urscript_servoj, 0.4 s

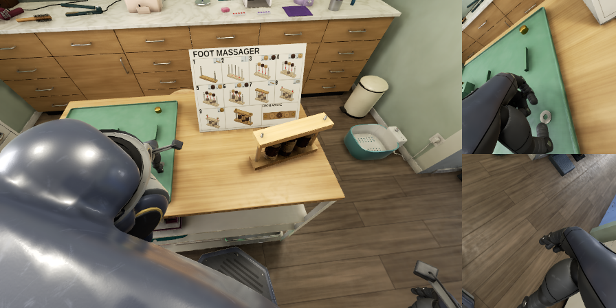R joints 35 -10 0 136 0 -100 0, 276 -329 888, -17 12 -98, 80 -56 -21, 96, tips 15 -12 123, 21 106 124, 4 106 125, -13 107 122, -28 104 102. L joints -11 -27 57 130 11 -78 20, 241 447 880, 0 0 -100, -57 -82 0, 19, tips 17 -23 106, 17 -71 108, 6 -43 74, -10 -40 66, -22 -39 60. Torso joints 596. Base. Head 33 56. Camera 91 40 1446, 47 31 -82, 55 -83 0
servoj([0.6121, -0.1783, 0.0004, 2.3655, -0.0005, -1.7508, 0.0029]) # right
rq_move(0) # right
set_thumb([0.015, -0.012, 0.123]) # right
set_index([0.021, 0.106, 0.124]) # right
set_middle([0.004, 0.106, 0.125]) # right
set_ring([-0.013, 0.107, 0.122]) # right
set_little([-0.028, 0.104, 0.102]) # right
servoj([-0.1856, -0.4679, 0.9984, 2.2737, 0.1971, -1.3652, 0.3556]) # left
rq_move(205) # left
set_thumb([0.017, -0.023, 0.106]) # left
set_index([0.017, -0.071, 0.108]) # left
set_middle([0.006, -0.043, 0.074]) # left
set_ring([-0.010, -0.040, 0.066]) # left
set_little([-0.022, -0.039, 0.060]) # left
set_torso([0.596])
set_base([0.000, 0.000, 0.0000])
set_head([0.5843, 0.9695])

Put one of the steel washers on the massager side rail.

servoj([-0.1575, -0.4982, 0.9190, 2.2328, 0.1660, -1.2881, 0.3963]) # left
set_index([0.016, -0.071, 0.108]) # left
set_middle([0.006, -0.043, 0.073]) # left
set_little([-0.021, -0.039, 0.060]) # left
set_base([0.000, 0.000, 0.0001])
set_head([0.5832, 0.9695])
